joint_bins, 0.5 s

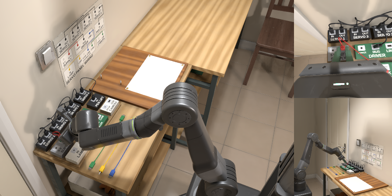R joints -18 32 86 -26 26 38, 693 100 65, 64 1 -76, 0 -100 -1, 14. Torso joints 251. Base. Camera 99 615 1045, 27 -63 -72, -91 -40 1

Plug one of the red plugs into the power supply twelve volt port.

128 131 132 121 121 136 0 128 128 128 128
